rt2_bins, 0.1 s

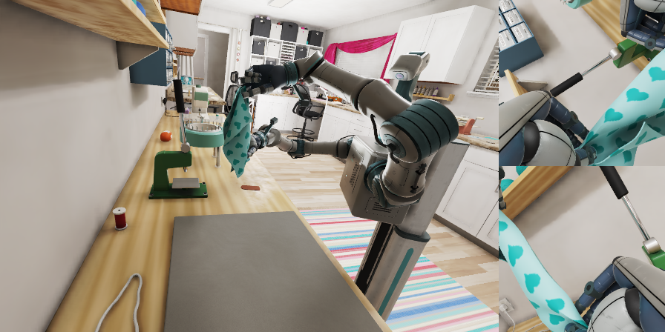R 527 194 201, -19 95 -26, 96 23 14, 0, tips 16 29 120, 23 44 117, 4 42 120, -8 28 68, -16 30 59. L 533 237 383, 46 83 -31, -84 52 13, 0, tips 17 -43 122, 24 -60 122, 6 -54 124, -8 -29 64, -17 -31 56. Camera 402 848 431, 13 -92 -37, -98 -19 11

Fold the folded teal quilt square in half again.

0 128 128 128 128 128 128 255 128 128 128 128 128 128 128 128 128 128 128 127 128 128 128 128 128 128 128 128 128 254 128 128 128 128 128 128 128 128 128 128 128 128 128 128 128
